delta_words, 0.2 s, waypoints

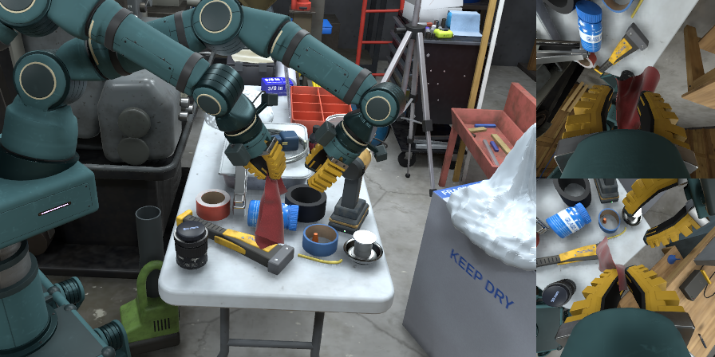R 25 499 881, 48 86 16, 78 -34 -52, 0. L 115 525 921, -54 83 14, 4 19 -98, 36. Camera 772, 2 51 86, 100 -4 0

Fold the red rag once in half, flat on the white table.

R left 2 up 1 near 1 ccw 2 open 1 L left 30 down 10 away 5 tipaway 1 cw 1 tipleft 7 close 3
